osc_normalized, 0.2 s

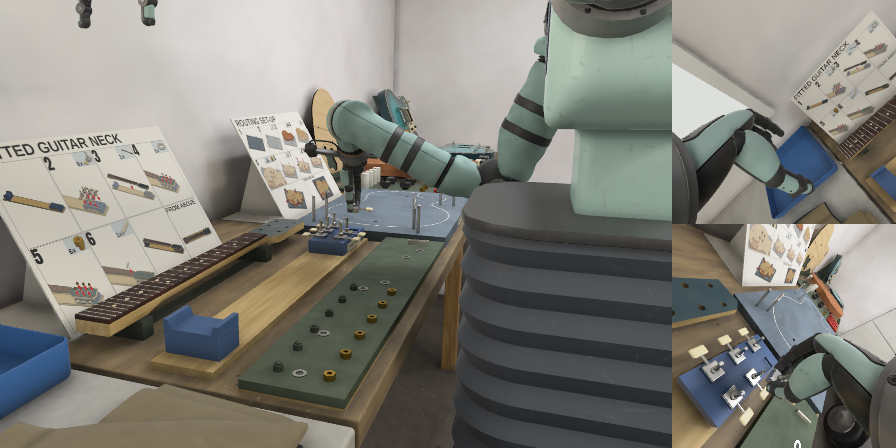R 428 -319 89, -2 0 -100, 18 -98 0, 15, tips 13 25 104, 18 52 105, 4 53 106. L 509 255 400, 0 0 -100, -100 0 0, 47, tips 13 2 104, 12 -80 105, 5 -36 62. Base. Camera 77 774 329, 32 -92 -24, -94 -33 0

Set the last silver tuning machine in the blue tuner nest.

[0.052, -0.163, -0.027, 0.000, -0.010, -0.161, 0.99, 0.000, 0.000, 0.000, 0.000, 0.000, 0.000, 0.000, 0.000, 0.000, 0.001, -0.002, 0.000, 0.000, 0.000, 0.000, -0.17, 0.000, 0.000, 0.000, 0.000, 0.000, 0.000, 0.000, 0.000, 0.000, 0.000, 0.000, 0.000]
